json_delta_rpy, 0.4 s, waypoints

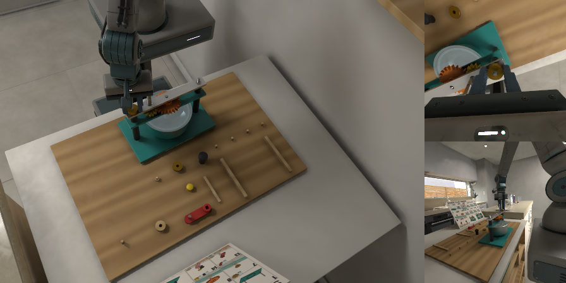R 407 -186 188, 0 0 -100, -29 -96 0, 29. Base. Camera 927 -333 954, -38 33 -87, 50 86 11

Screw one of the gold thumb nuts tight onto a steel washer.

{"arm": {"position": {"x": 0.2, "y": 0.0, "z": -0.1}, "rotation": {"roll": 0.0, "pitch": 0.0, "yaw": -2.0}, "grip": 0.00}}
